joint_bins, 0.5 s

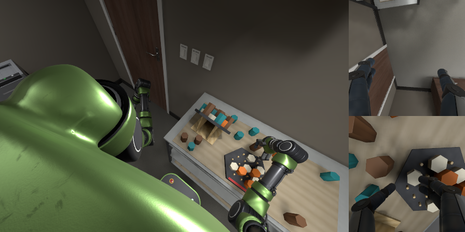R joints 5 11 102 22 -81 145, 573 -226 110, -2 -2 -100, -84 -54 3, 47, tips 0 -32 145, 12 32 147, -12 32 147. L joints 45 17 89 -37 -114 -64, 388 622 88, 15 19 -97, -98 18 -11, 126, tips 0 75 145, 12 -74 147, -12 -74 147. Torso joints 717. Base. Camera 87 45 849, 43 34 -84, 62 -78 0

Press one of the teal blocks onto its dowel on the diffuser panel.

120 189 37 145 147 91 100 128 127 128 128 128 128 128 128 128 128 128 129 128 128 128 255 128 128 128 128 128 128 128 128 128 128 128 128 128
